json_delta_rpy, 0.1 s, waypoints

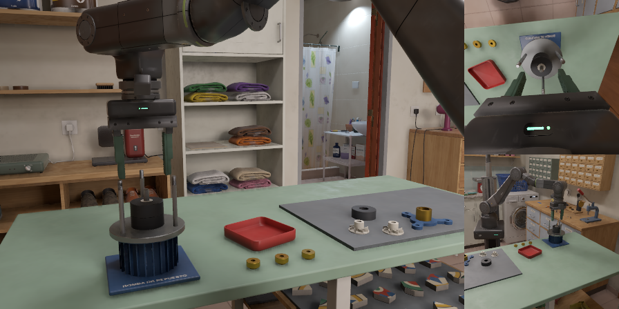R 501 510 188, 0 0 -100, -35 94 0, 67. Camera -165 350 318, 99 1 -16, 1 -100 -1

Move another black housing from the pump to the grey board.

{"arm": {"position": {"x": -0.2, "y": -0.2, "z": -4.8}, "rotation": {"roll": 0.4, "pitch": -0.1, "yaw": -0.1}}}
